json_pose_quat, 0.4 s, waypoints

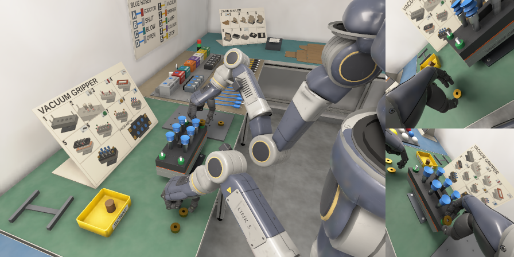R 451 -279 936, 0 0 -100, 83 56 0, 22, tips 15 25 125, 24 62 126, 6 62 126, -10 40 66, -22 39 59. L 390 15 845, 0 0 -100, -100 0 0, 37, tips 15 -21 125, 24 -73 126, 6 -73 126, -10 -40 66, -22 -39 59. Base. Camera 194 401 1411, 32 -75 -57, -92 -40 0
{"right": {"position": [0.451, -0.279, 0.936], "rotation": [0.002, 0.470, 0.883, 0.001], "gripper": 0.022, "thumb": [0.015, 0.025, 0.125], "index": [0.024, 0.062, 0.126], "middle": [0.006, 0.062, 0.126], "ring": [-0.010, 0.040, 0.066], "little": [-0.022, 0.039, 0.059]}, "left": {"position": [0.390, 0.015, 0.845], "rotation": [0.001, -0.709, 0.706, -0.001], "gripper": 0.037, "thumb": [0.015, -0.021, 0.125], "index": [0.024, -0.073, 0.126], "middle": [0.006, -0.073, 0.126], "ring": [-0.010, -0.040, 0.066], "little": [-0.022, -0.039, 0.059]}, "base": [0.000, 0.000, 0.000]}

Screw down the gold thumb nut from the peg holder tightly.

{"right": {"position": [0.451, -0.279, 0.935], "rotation": [0.001, 0.516, 0.857, 0.001], "gripper": 0.004, "thumb": [0.017, 0.048, 0.118], "index": [0.022, 0.053, 0.122], "middle": [0.006, 0.053, 0.121], "ring": [-0.010, 0.040, 0.063], "little": [-0.021, 0.039, 0.056]}, "left": {"ring": [-0.010, -0.040, 0.065]}}
